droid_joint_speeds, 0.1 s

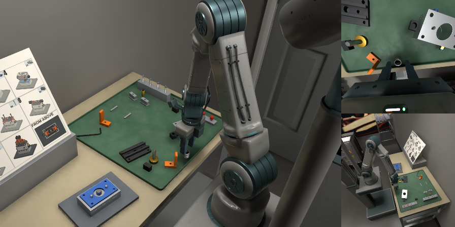R joints 13 23 -21 140 25 20 -54, 330 -170 49, 0 0 -100, -4 -100 0, 38. Torso joints 505. Base. Camera -101 662 922, 41 -67 -62, -81 -58 8

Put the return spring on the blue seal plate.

[0.21, 0.19, 0.25, 0.00, 0.18, -0.21, -0.17, 0.66, 0.000, 0.000, 0.000, 0.00]
